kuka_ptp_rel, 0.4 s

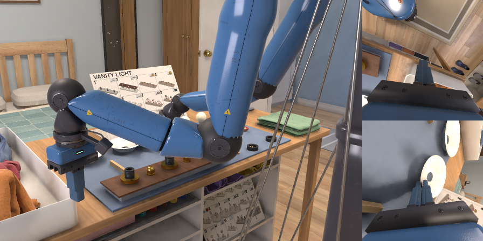R joints -6 19 58 37 -43 36, 654 -61 835, 55 47 -70, 53 45 72, 5. L joints 35 2 111 0 -112 -35, 370 420 930, 0 0 -100, 0 100 0, 0. Torso joints 758. Base. Camera -226 811 1319, 58 -75 -31, -79 -61 0

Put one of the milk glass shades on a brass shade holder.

R: PTP_REL {A1 -2.75, A2 -9.37, A3 17.01, A4 -6.24, A5 -5.01, A6 9.31}
R: GRIP(0.0)
L: PTP_REL {A1 0.04, A2 -0.05, A3 0.08, A4 0.02, A5 -0.02, A6 -0.04}
